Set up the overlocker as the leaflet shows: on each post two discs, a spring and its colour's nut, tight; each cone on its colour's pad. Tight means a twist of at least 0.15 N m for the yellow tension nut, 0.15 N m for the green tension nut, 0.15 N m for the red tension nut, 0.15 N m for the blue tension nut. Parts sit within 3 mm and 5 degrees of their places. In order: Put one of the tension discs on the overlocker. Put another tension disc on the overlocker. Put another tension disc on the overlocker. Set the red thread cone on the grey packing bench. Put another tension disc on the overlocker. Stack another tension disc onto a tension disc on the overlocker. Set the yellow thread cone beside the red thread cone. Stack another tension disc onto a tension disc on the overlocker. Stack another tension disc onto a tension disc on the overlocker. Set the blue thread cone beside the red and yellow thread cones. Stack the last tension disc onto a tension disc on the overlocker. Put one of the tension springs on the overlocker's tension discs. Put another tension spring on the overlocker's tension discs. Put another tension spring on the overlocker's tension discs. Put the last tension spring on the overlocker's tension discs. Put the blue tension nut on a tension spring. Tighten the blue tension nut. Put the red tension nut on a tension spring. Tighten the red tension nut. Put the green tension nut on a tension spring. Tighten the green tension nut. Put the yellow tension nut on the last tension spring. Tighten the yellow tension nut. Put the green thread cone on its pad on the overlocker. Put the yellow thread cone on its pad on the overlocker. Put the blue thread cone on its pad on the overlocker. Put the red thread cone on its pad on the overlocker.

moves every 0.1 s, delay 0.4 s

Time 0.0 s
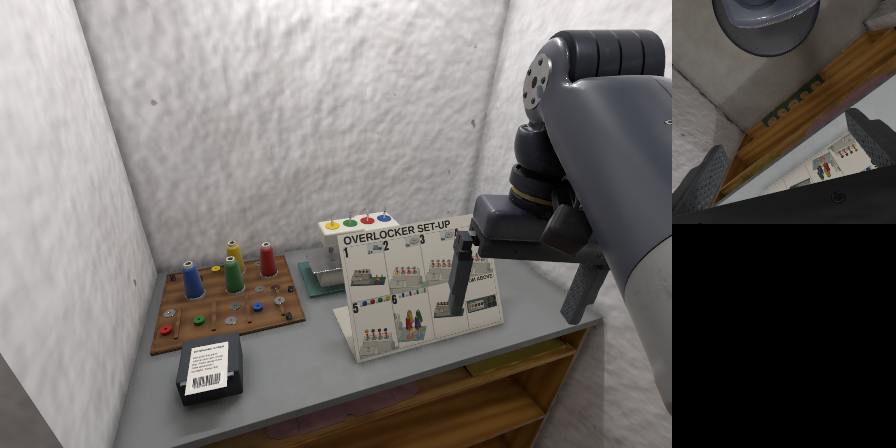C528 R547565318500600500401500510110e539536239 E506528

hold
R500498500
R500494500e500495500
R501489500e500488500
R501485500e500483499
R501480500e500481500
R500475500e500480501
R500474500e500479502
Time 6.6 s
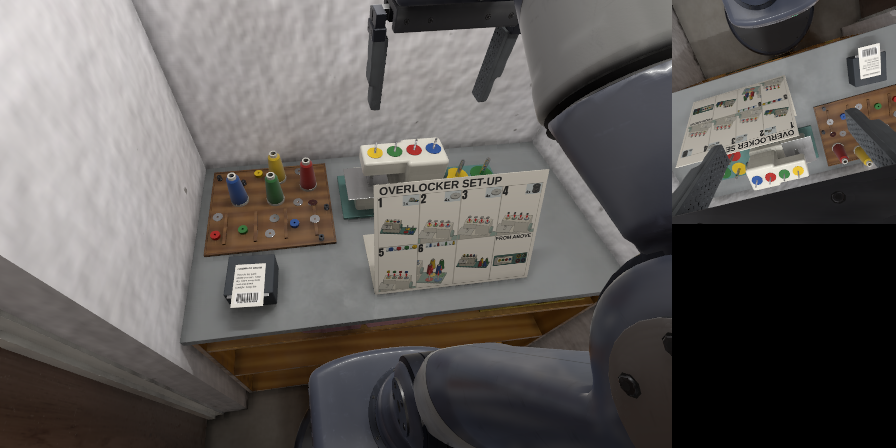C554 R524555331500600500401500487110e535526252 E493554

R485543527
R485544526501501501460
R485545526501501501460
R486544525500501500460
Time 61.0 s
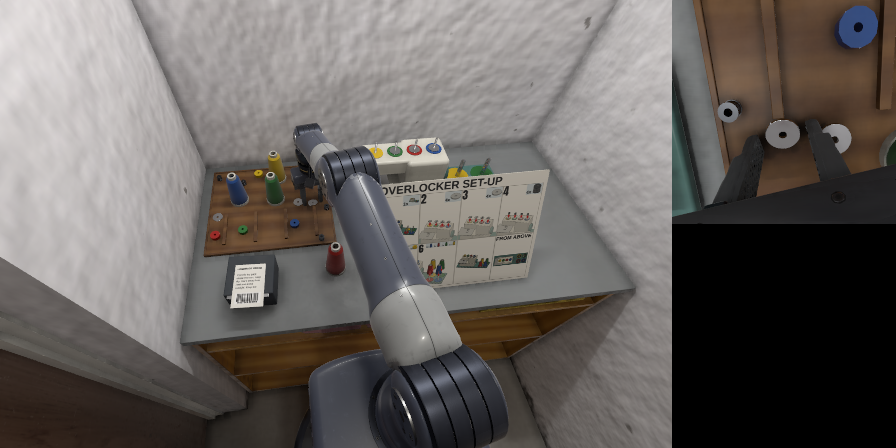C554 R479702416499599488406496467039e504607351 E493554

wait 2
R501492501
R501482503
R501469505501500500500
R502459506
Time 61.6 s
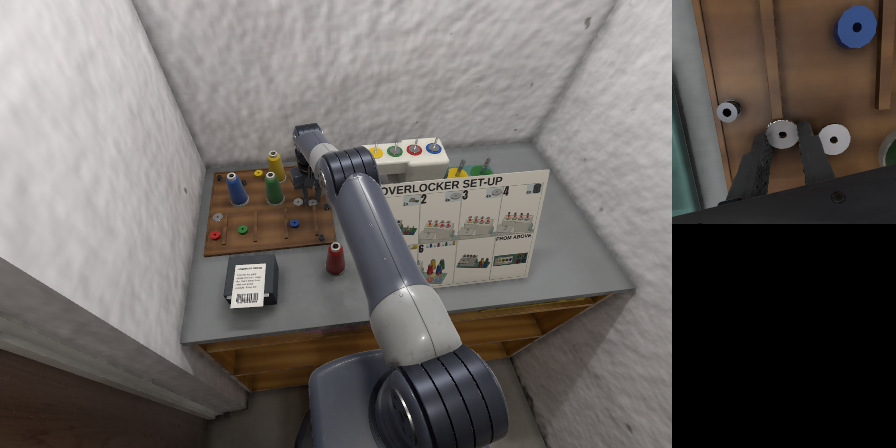C554 R479702416499599488406496467027e504607351 E493554

R509453504502502500500
R516451503504504500500
R522451503505504500500
R527454503505504500500
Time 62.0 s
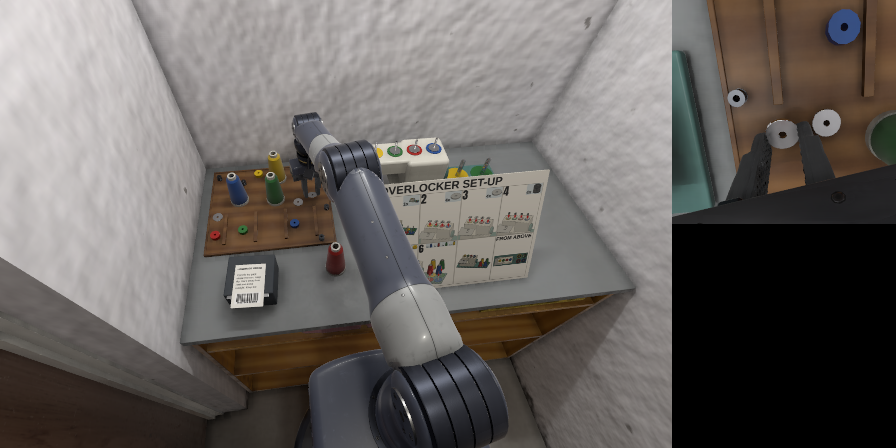C554 R479693418499599489406496467027e505603350 E493554

R532455504505505500500
R534457505506504500500
R537460505506504500500
R540462505505504500500
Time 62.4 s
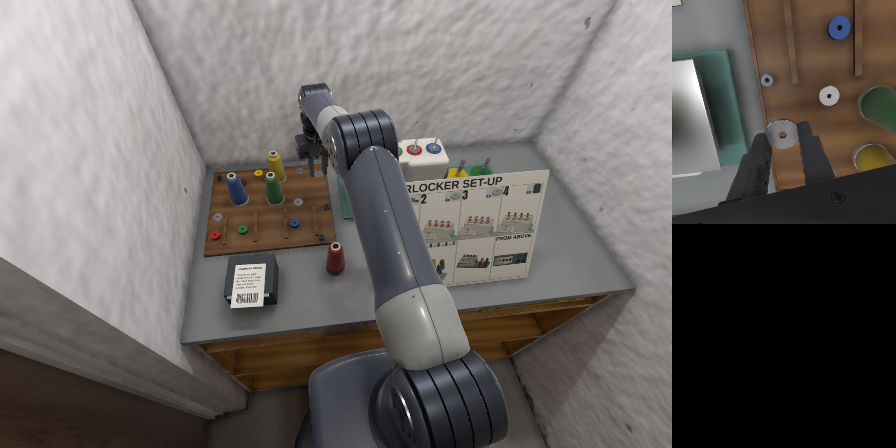C554 R487672420499600495404498472027e509586347 E493554

R542465505505504500500
R542470505505505501500
R543480505505504501500
R540492504504503500500
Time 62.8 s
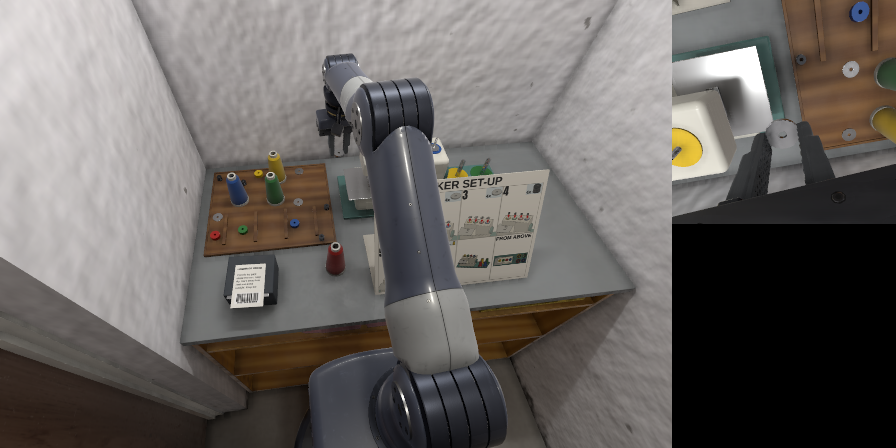C554 R502654422499600504402500478027e517570342 E493554

R526505502
R511512500501501500500
R503509500
hold
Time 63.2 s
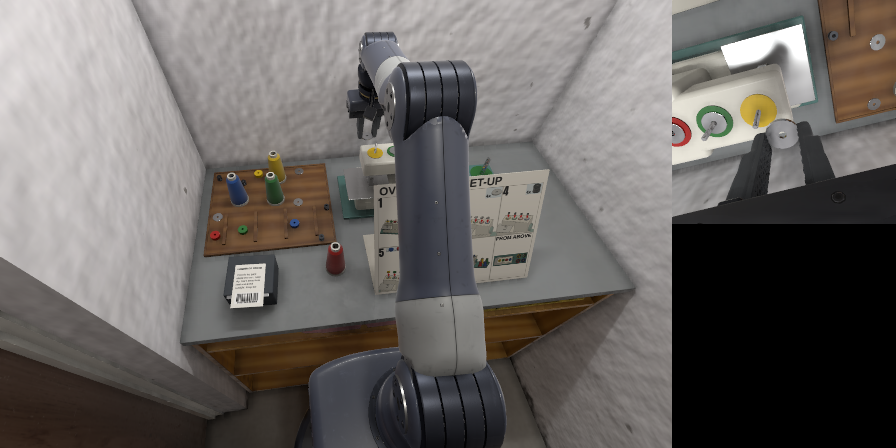C554 R520643425498599512401500484027e527561338 E493554

hold
hold
R500501499
R500503498
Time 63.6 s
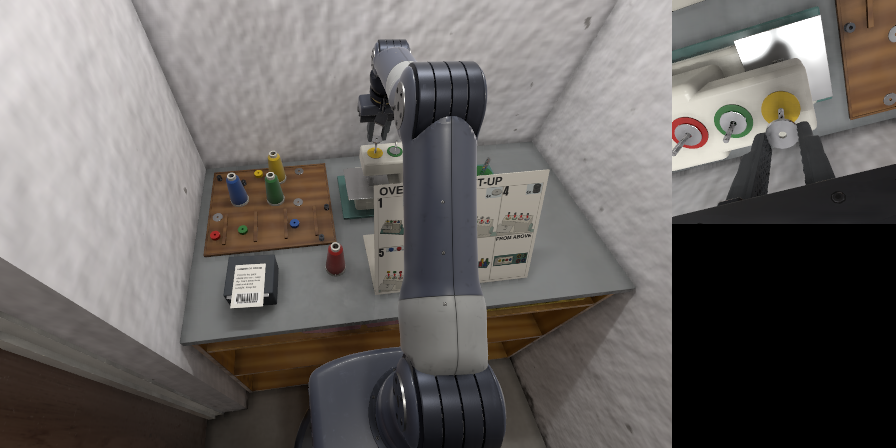C554 R525647426498599513401500485027e530562338 E493554

R500504498
R501504499
R501503499
R501501498
R500500498
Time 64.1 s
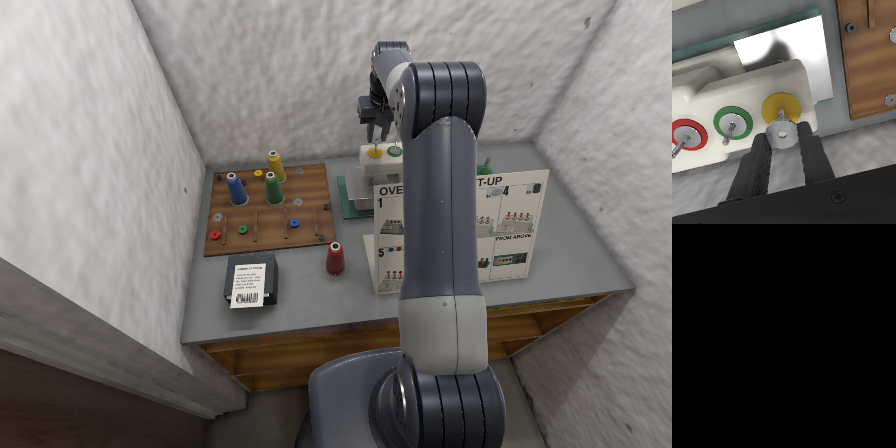C554 R525648426498599513401500485027e530562338 E493554

R501500500
R501501500
R500501500
hold
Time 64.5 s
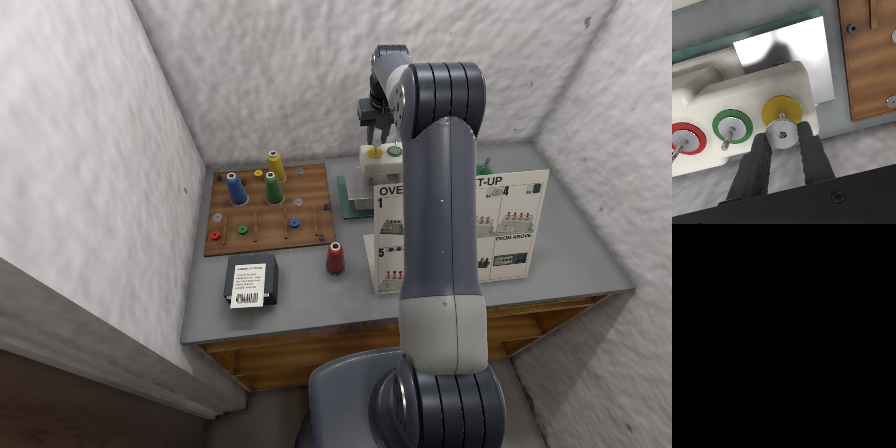C554 R525649425498599513401500485027e530562338 E493554

R499500499
R500501498
R501503499
R501505499
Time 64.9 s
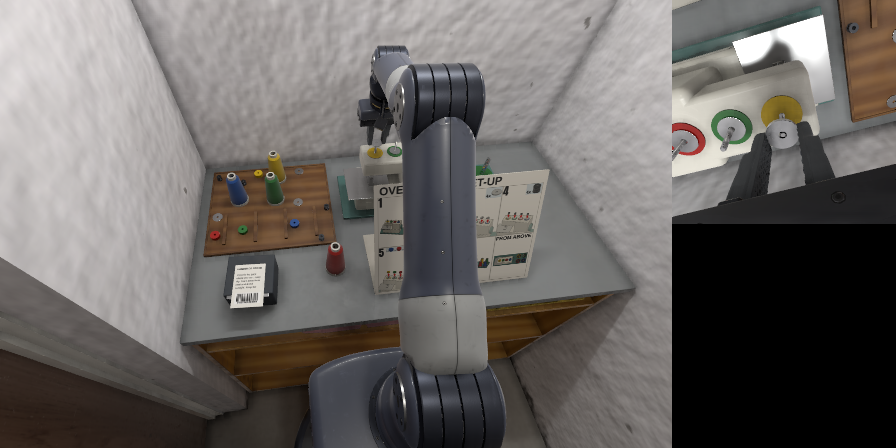C554 R525650426498599513401500485027e530562339 E493554

R501505499
R501504499
R501504498
R500505498
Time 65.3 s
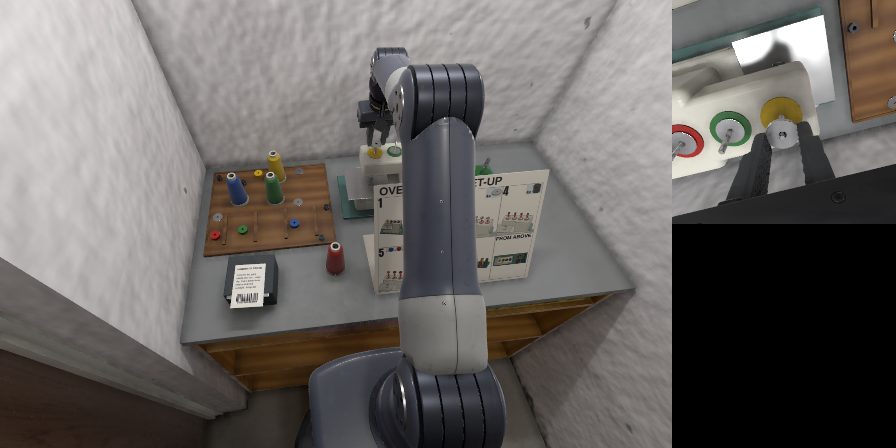C554 R525651426498599513401500485027e530563339 E493554

R500505498
R500505498
R500505498
R500506498
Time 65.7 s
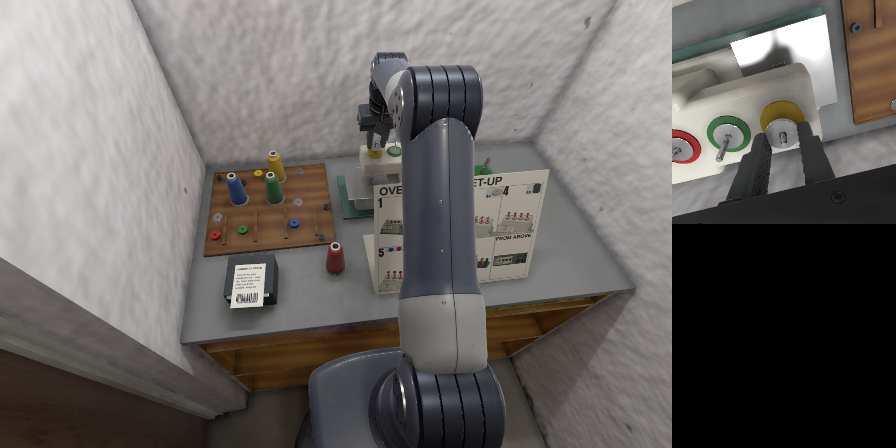C554 R525654426498599513401500485027e530563339 E493554

R501506499
R501506499
R501505499
R500503499
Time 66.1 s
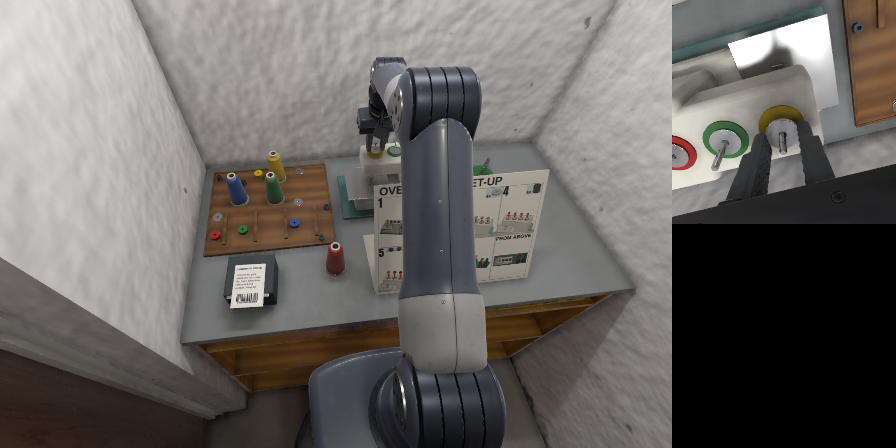C554 R525656426498599513401500485027e530564340 E493554

R500503499
hold
hold
R500499499
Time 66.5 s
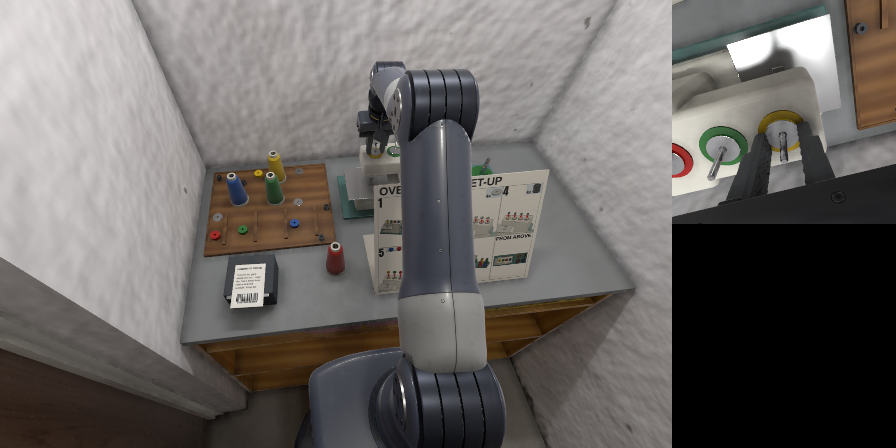C554 R525658426498599513401500485027e530565341 E493554

hold
hold
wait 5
R501499499500500500515
hold
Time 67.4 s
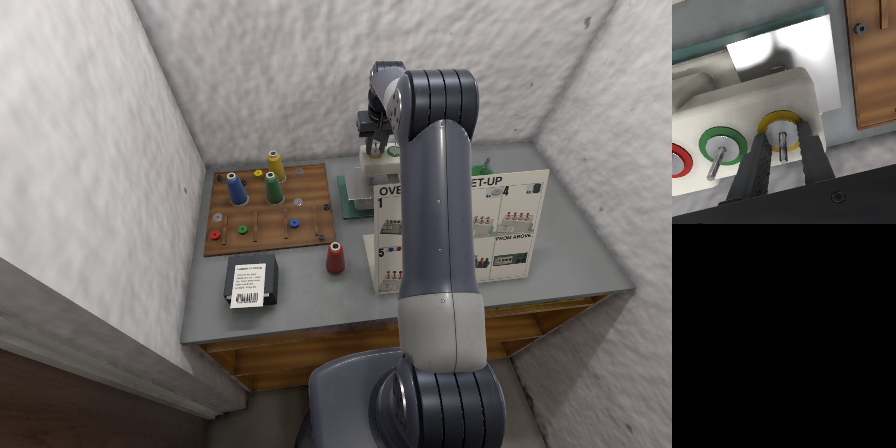C554 R525658426498599513401500485027e530565341 E493554

hold
R500499499
hold
hold
R500498499
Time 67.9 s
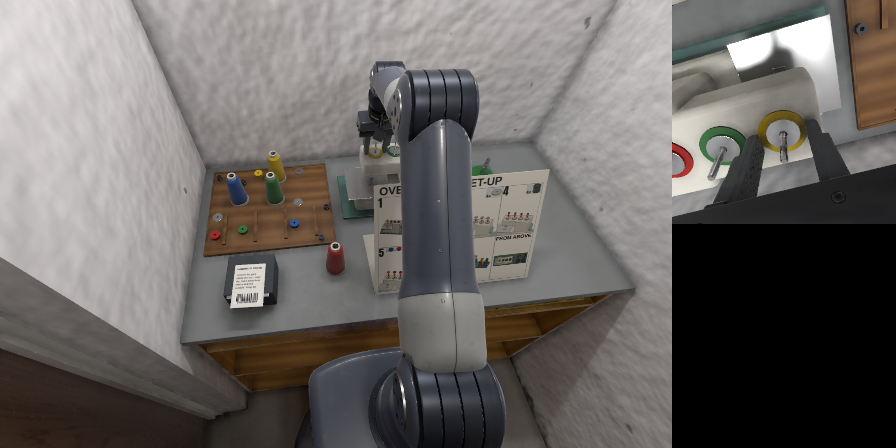C554 R525658426498599513401500485042e530565341 E493554

R501492499
R500483499500501500500
R494472498500506501500
R486466496499511501500
R474475494498515501500
R464492494497517502500
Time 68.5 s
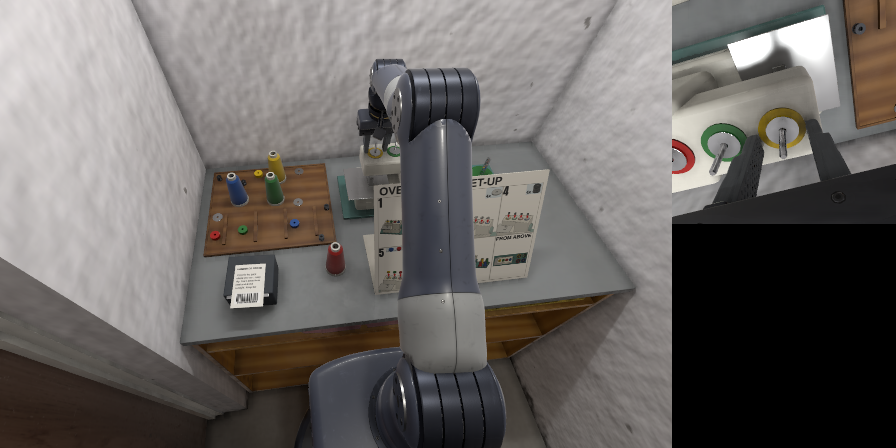C554 R525656426498599513401500486042e530565340 E493554

R462506494497518502500
R463515493498518502500
R464521492498518502500
R466523492498518501500
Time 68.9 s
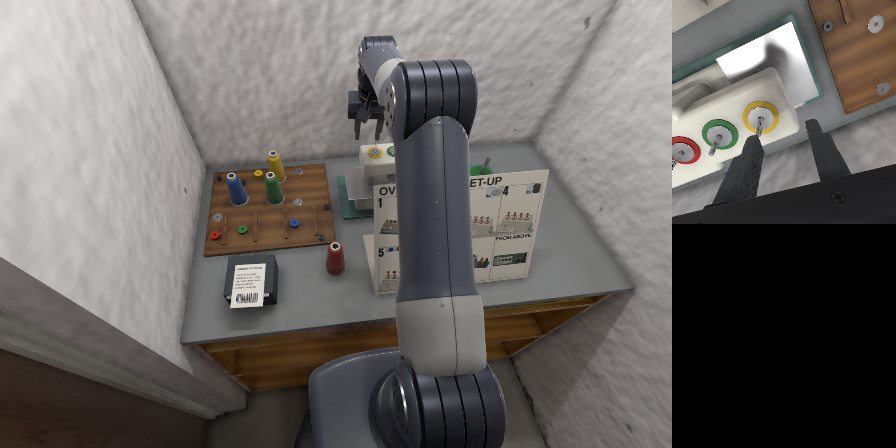C554 R516645424499599511400498504042e527561337 E493554

R467526494498518501500
R469528495498518501500
R471529495498518501500
R472528494499518501500
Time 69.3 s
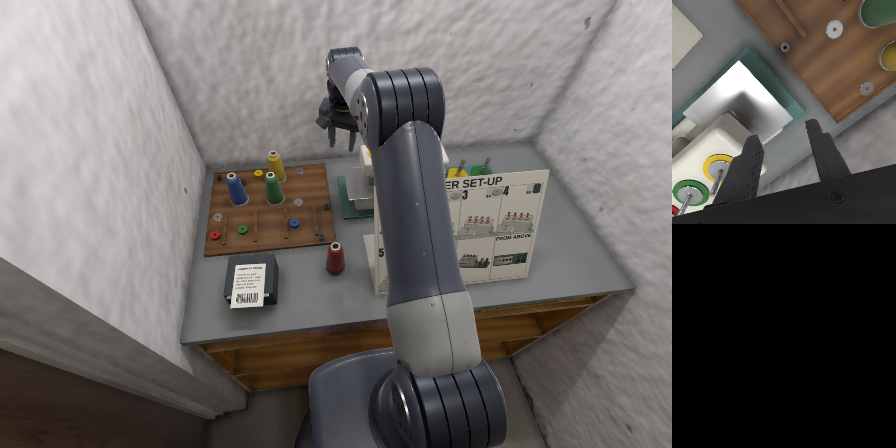C554 R500652421499600508405497532042e519564338 E493554

R473529494499518501500
R474530495498517501500
R475533495498517501500
R477534495499518501500
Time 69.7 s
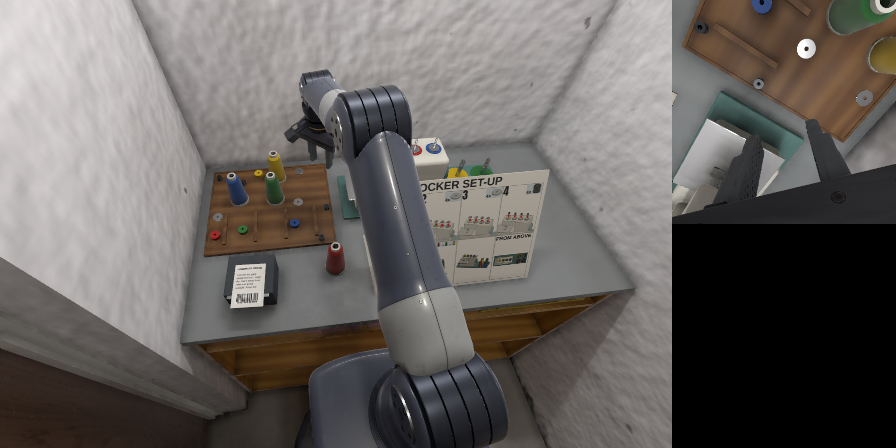C554 R486665419500600505418497557042e510572341 E493554

R479536495499517500500
R482536496499514500500
R489528497499508500500
R496519498
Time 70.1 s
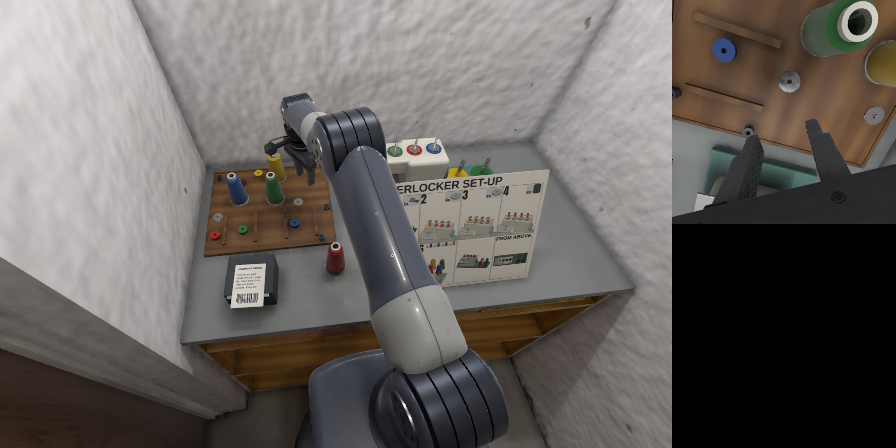C554 R474679417500600502436499577042e503583344 E493554

R500509499
hold
hold
hold
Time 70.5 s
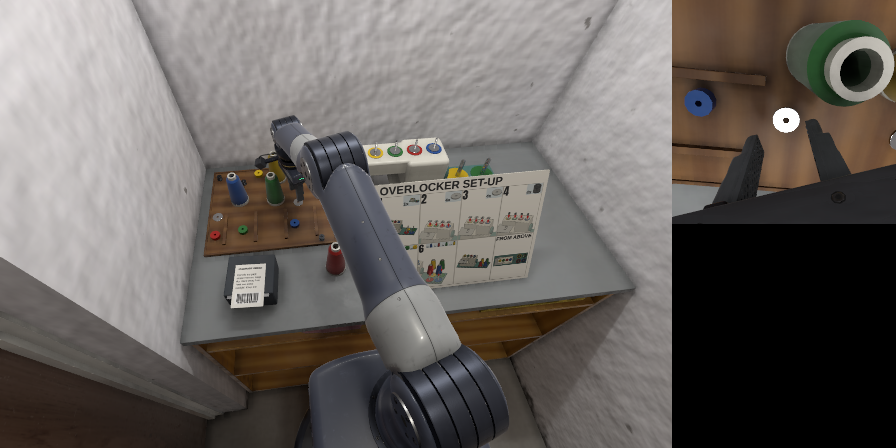C554 R468693415501600500450501587042e498596346 E493554

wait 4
R502504500500501501500
R502511501
R502515501
R501515500
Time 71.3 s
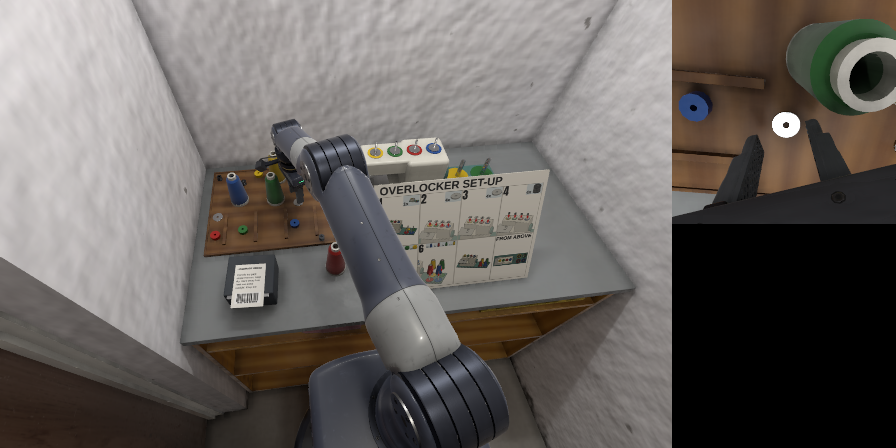C554 R468695415501600500450500587042e498597346 E493554

R501512500
R501508500
hold
R501500499
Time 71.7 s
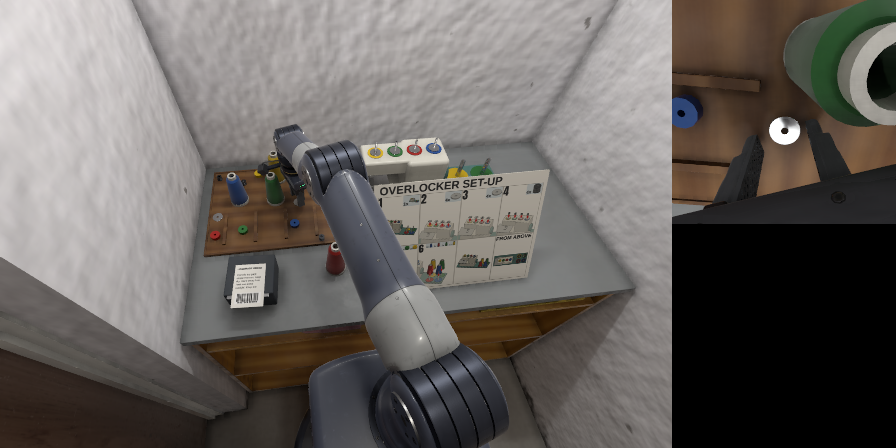C554 R468700416500600500451500587042e498601347 E493554

hold
R501500499500500500460
R501500499500500500460
R501500499500500500461
hold
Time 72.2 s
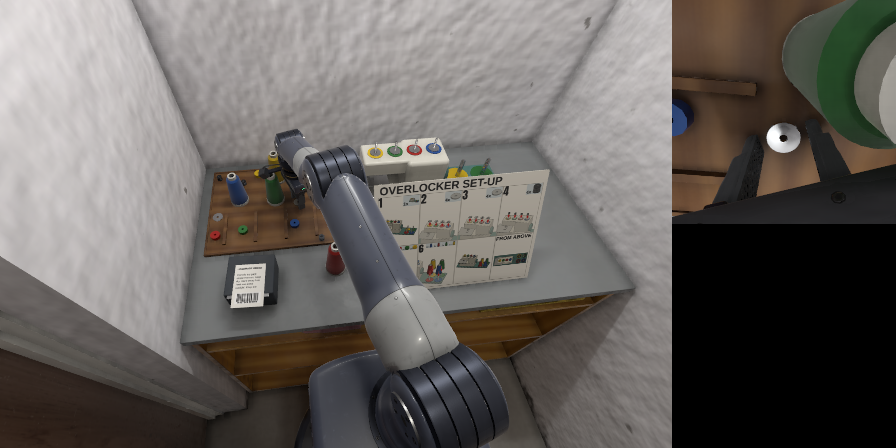C554 R468703416500600500451500587042e498604348 E493554

hold
hold
hold
hold
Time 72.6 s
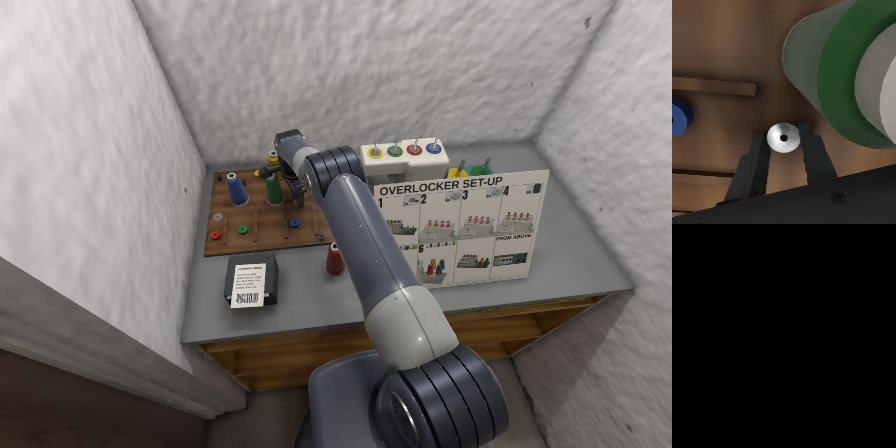C554 R468703416500600500451500587029e498604348 E493554

R501492499
R501481499
R503467496500498500500
R507458492500496500500
R514451491500494500500
R521449490500491500500
R529452491500489500500
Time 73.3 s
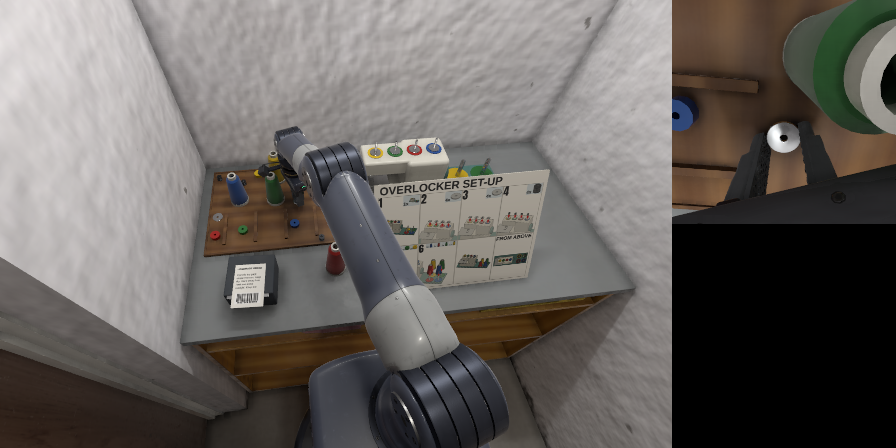C554 R468699416500600500451500587029e498601347 E493554

R534456493499489500500
R538461496499489500500
R540464499500488500500
R543466501500488499500
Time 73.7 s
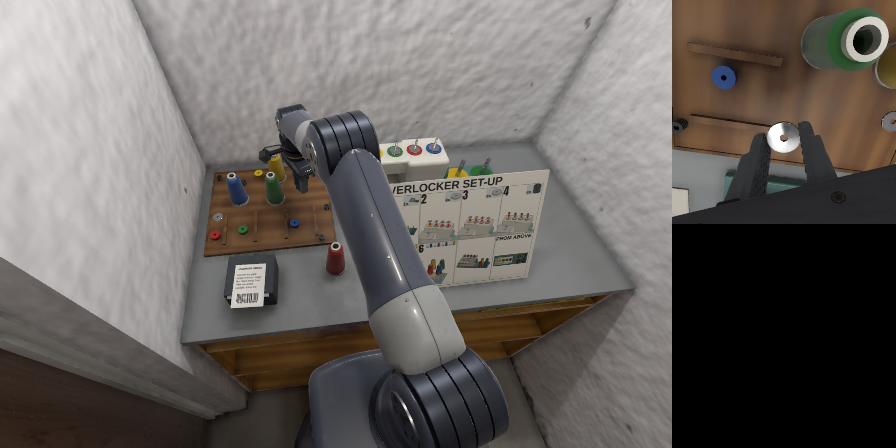C554 R475677412500600501441499581029e504576341 E493554

R545469501500489499500
R547472502500489500500
R550474503500489500500
R551478504499489500500
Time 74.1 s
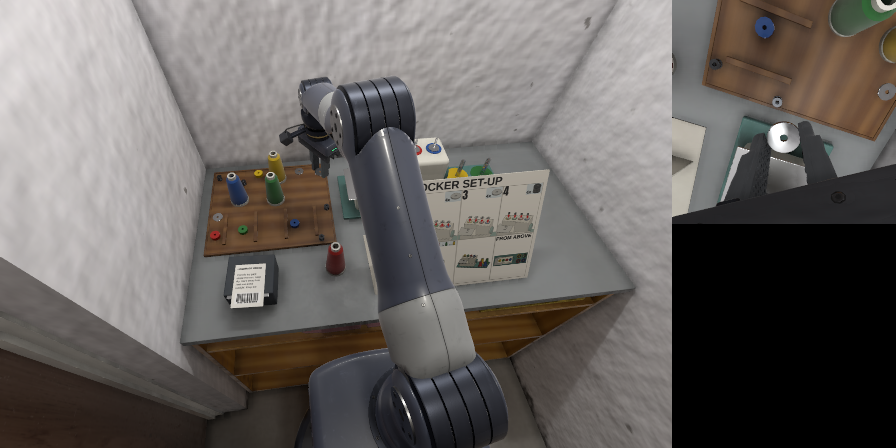C554 R489662411499600500429499571029e512566338 E493554

R552482506499489499500
R554485507500489499500
R553487508500489500500
R554489510500488500500
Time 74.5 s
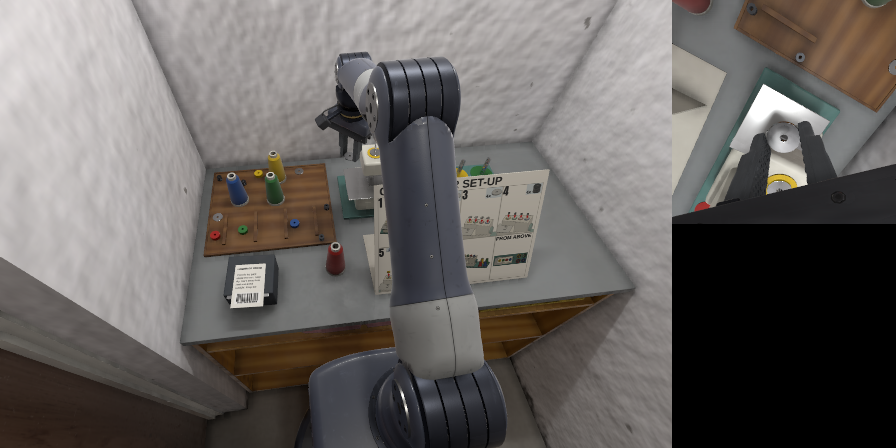C554 R510650413499600501418499557029e522559335 E493554

R555491511500489500500
R554494513501489500500
R552498515501489500500
R545506518500491499500
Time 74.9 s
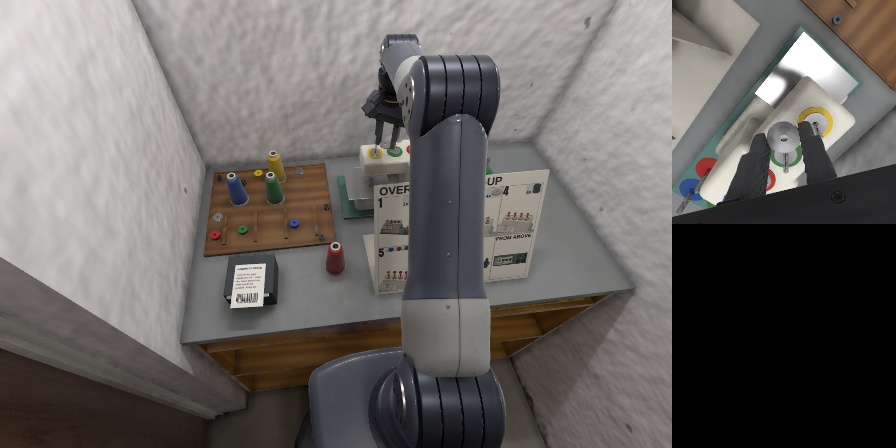C554 R533643416500600500409500542029e533559336 E493554

R538512520500494499500
R522515516500497499500
R508514509
R501508504501499500500
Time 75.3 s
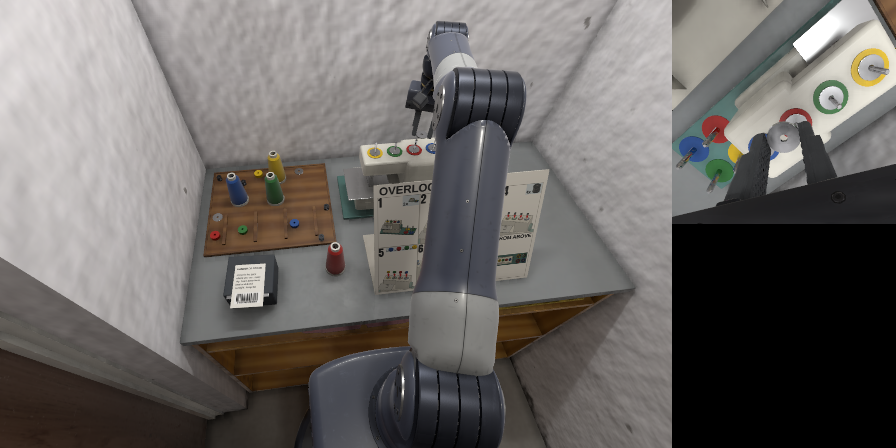C554 R556641423499600500403499526029e545566341 E493554

hold
R500500499
hold
hold
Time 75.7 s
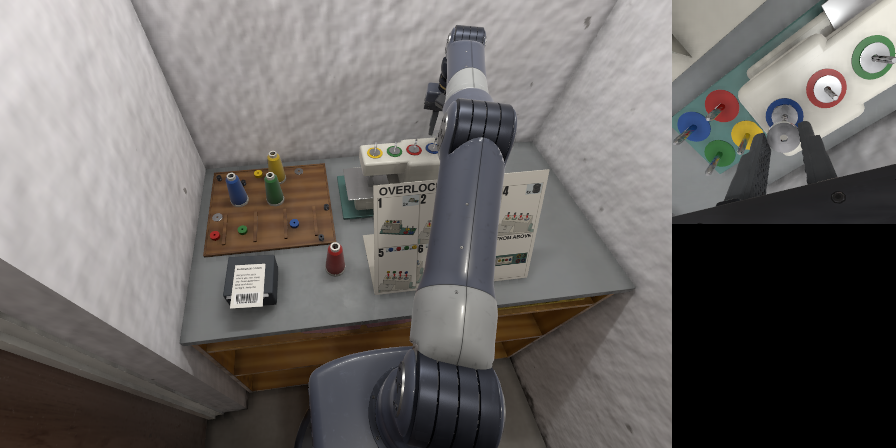C554 R567647430500600499402500520029e550581347 E493554

hold
R499499499
R498499499
hold
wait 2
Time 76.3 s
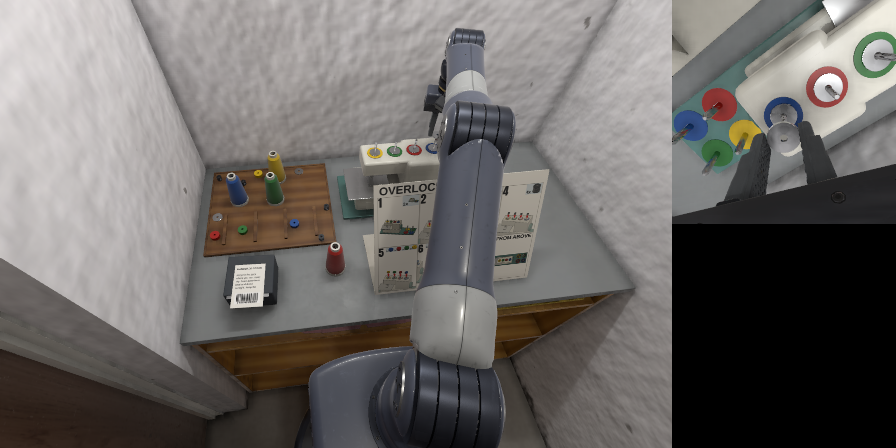C554 R567648430500600500402500520029e550582348 E493554

R500500498
R501501498
R501502497
R501502497
R500502497
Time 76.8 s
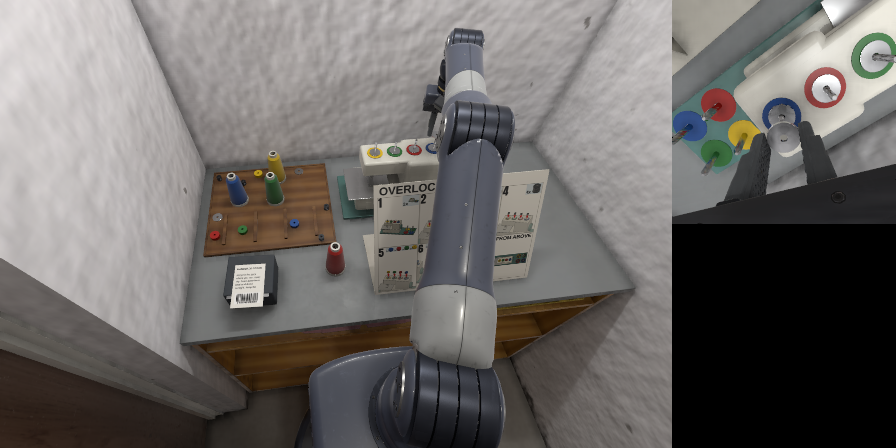C554 R566648430500600500402500520029e550582348 E493554

hold
R500500499
R501500499
hold
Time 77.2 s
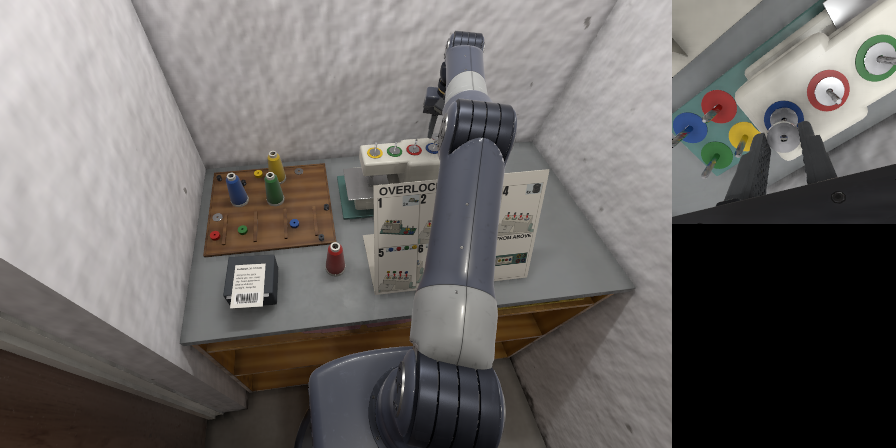C554 R567649430500600500402500520029e550581347 E493554

R500500499
R499501499
R499501498
R499501498
R500502498
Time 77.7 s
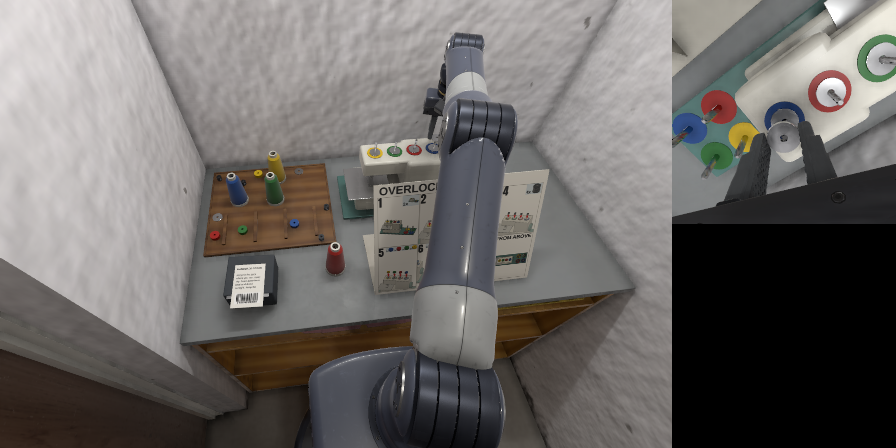C554 R567650430500600500402500519029e550581347 E493554

R501504498
R501505498
R500505498
R500504498
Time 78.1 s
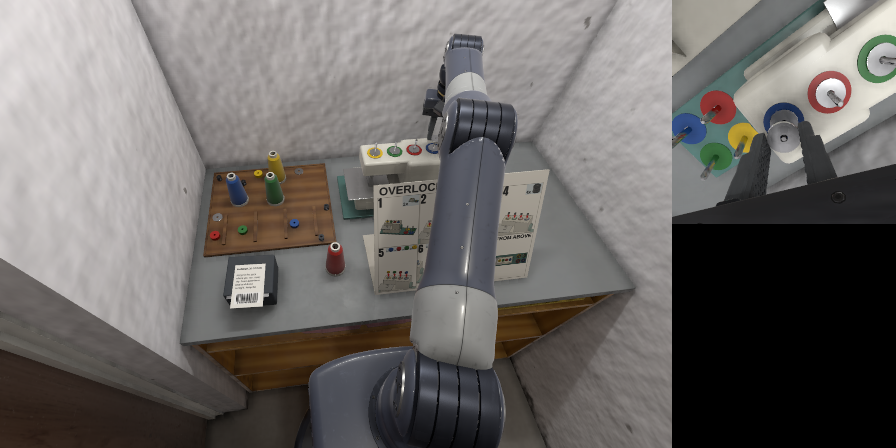C554 R567650430500600500402500520029e550580347 E493554

R500504498
R501504498
R500505498
R500505498
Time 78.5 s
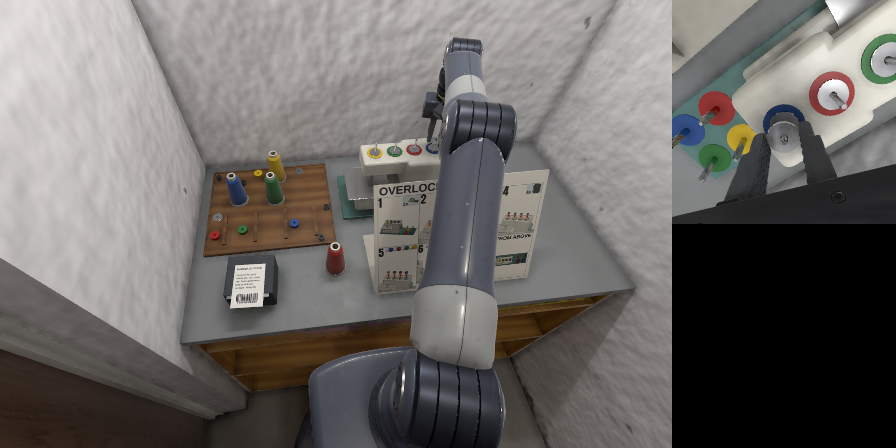C554 R567652430500600500402500520029e550581347 E493554

R500505498
R500505498
R500505498
R500505498
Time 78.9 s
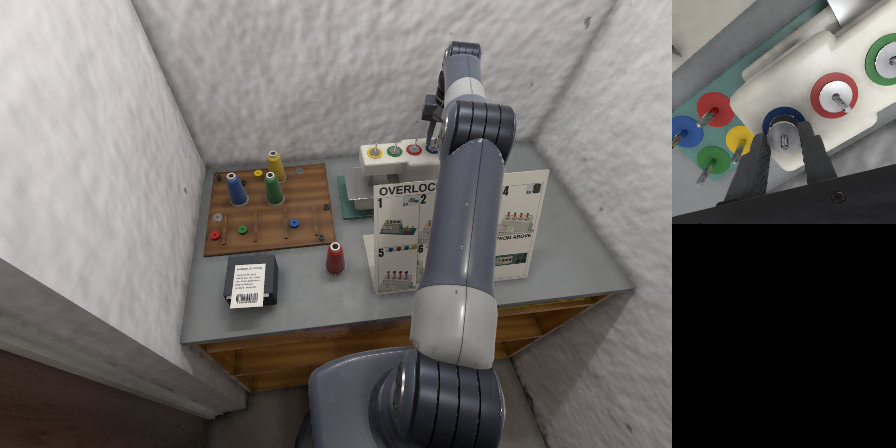C554 R567654430500600500402500520029e550581347 E493554

R500504498
hold
hold
hold
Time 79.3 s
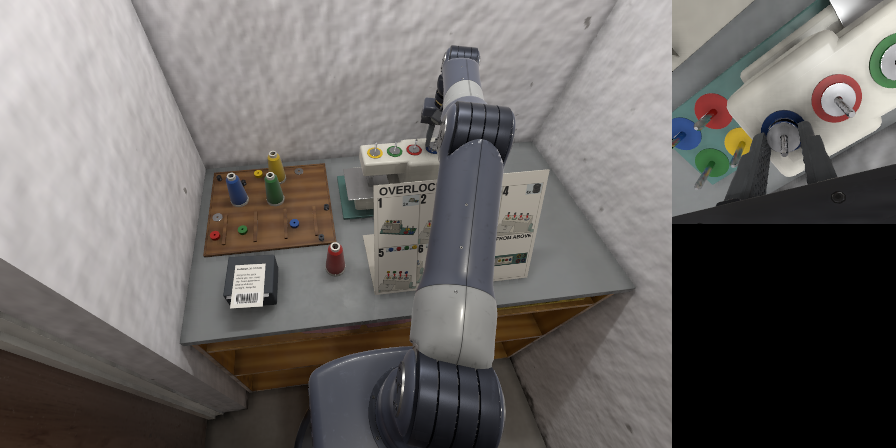C554 R567656430500600500402500520029e550582348 E493554

R500500498500500500515
R500500498500500500513
R501499499
hold
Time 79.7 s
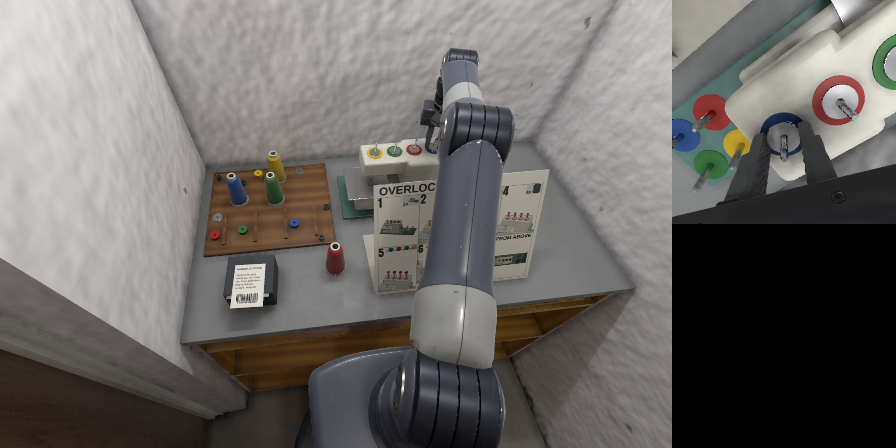C554 R567658430500600500402500520029e550582348 E493554

R500496499
R499490499
R499483499
R500477499
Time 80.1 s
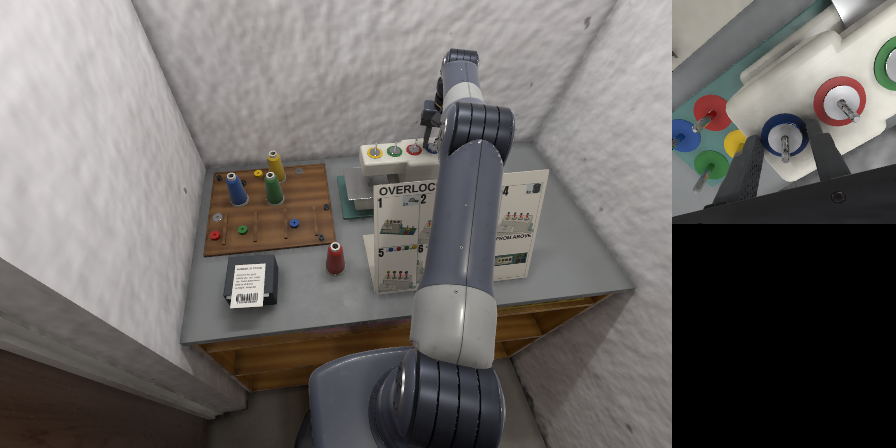C554 R567658429500600500402500520042e550582348 E493554

R500476499
R500481499
R500489499
R500495499
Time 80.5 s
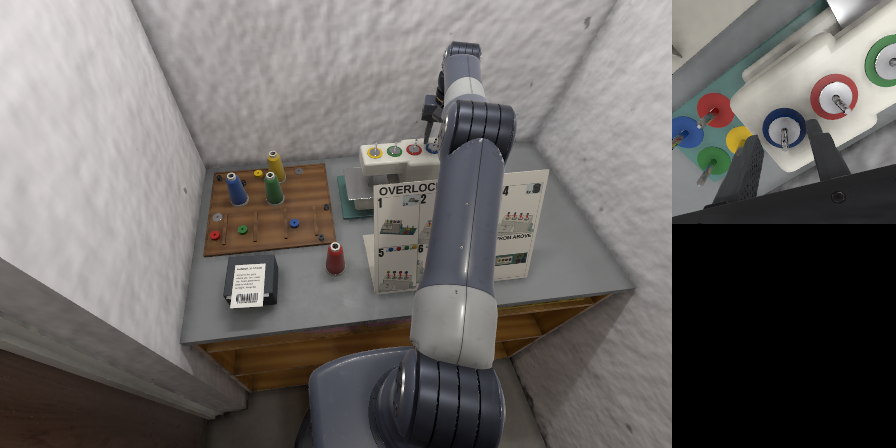C554 R567653429500600500402500520042e550581347 E493554

hold
hold
B500501500
B500509500
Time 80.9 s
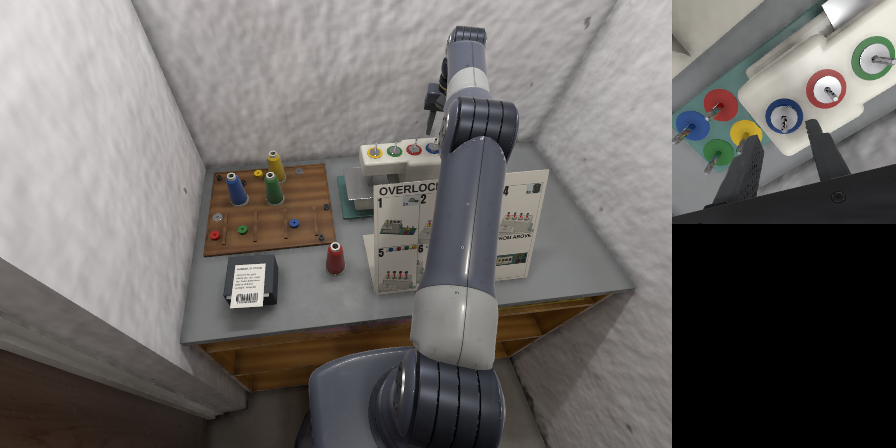C554 R567646430500600500402500520042e550579347 E493554

B501524500
B501539500
B502548500
B502551500
B501548500
